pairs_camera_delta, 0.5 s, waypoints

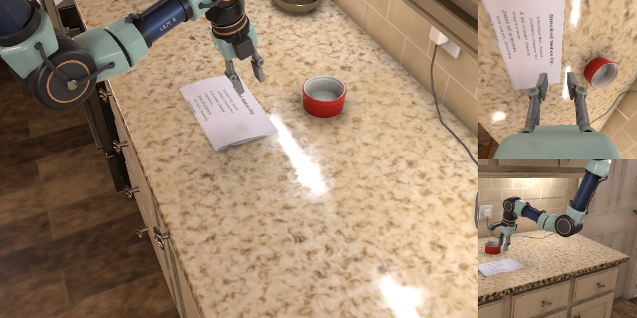R 18 -157 1109, 25 60 76, 85 -50 12, 36. Base. Camera 771, -4 -70 -71

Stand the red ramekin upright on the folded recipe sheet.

position x=+113 y=+3 z=+5 rotation rx=-2.3 ry=-6.0 rz=-1.3 | base forward=+0 left=+0 turn_left=+0.0
